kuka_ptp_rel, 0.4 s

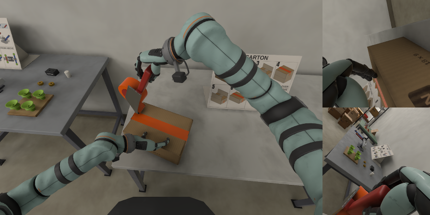R joints 70 31 -35 108 90 -85 36, 466 48 354, 16 24 -96, 40 87 29, 16, tips 11 23 105, 17 52 105, 4 52 104. L joints 19 39 -43 123 61 -43 -66, 385 22 114, 74 -36 -56, 39 92 -7, 81, tips 11 7 103, 18 -84 106, 3 -90 105. Torso joints 277. Base. Head 0 45. Camera 118 0 621, 64 0 -77, 0 -100 0

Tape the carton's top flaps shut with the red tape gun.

R: PTP_REL {A1 1.07, A2 0.32, A3 0.00, A4 0.37, A5 0.79, A6 -0.52, A7 1.18}
R: GRIP(1.2)
R: SET_thumb({thumb_x 0.9, thumb_y -0.2, thumb_z -0.8})
L: GRIP(66.0)
